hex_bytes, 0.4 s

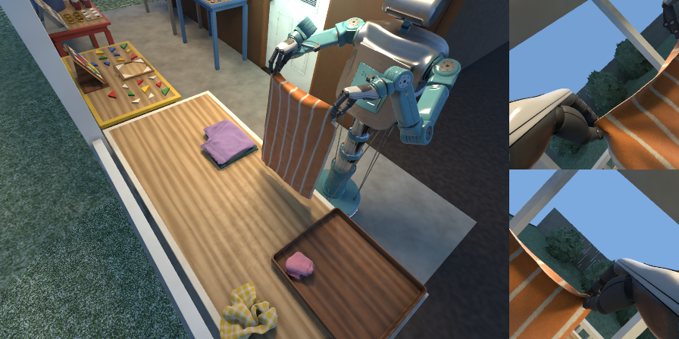R 104 568 987, -37 85 -37, -60 -52 -61, 0, tips 15 37 125, 22 52 126, 3 51 125. L 299 568 726, -49 85 -18, 80 52 29, 0, tips 12 -39 125, 21 -48 125, 9 -51 127. Base. Camera 1970, 3 77 64, 100 -4 0

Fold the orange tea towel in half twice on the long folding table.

82C74078B800800800FFF8008008008008008008008008008338BB790800800800FF58008008008008008008008008008D47F7800
